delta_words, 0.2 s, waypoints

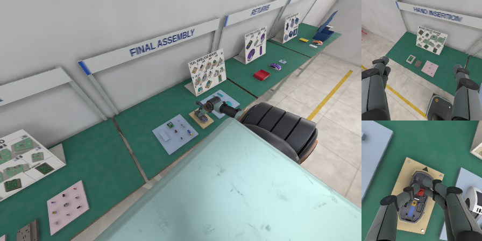R 149 763 595, -23 89 40, 47 -26 84, 6, tips 0 -12 145, 12 10 145, -12 12 147. L -450 113 -134, -70 68 22, 41 14 90, 126, tips 0 75 145, 12 -74 147, -12 -74 147. Base. Head -42 56. Camera 814, 0 83 56, 100 0 0

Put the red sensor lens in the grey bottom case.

R down 3 tipaway 0 close 6t500504499i500500500m500493498 L left 1 B500500500
